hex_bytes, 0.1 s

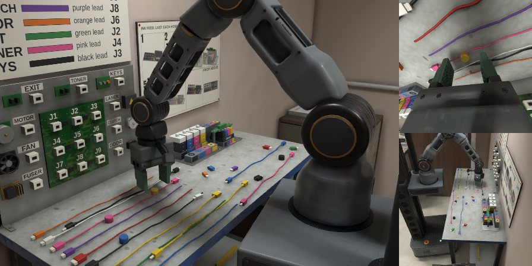R -119 413 863, 0 100 0, -78 0 -63, 56. Base. Camera 1301, 0 32 95, 100 0 0

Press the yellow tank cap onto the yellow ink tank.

8127F5874800800800B1B800800800
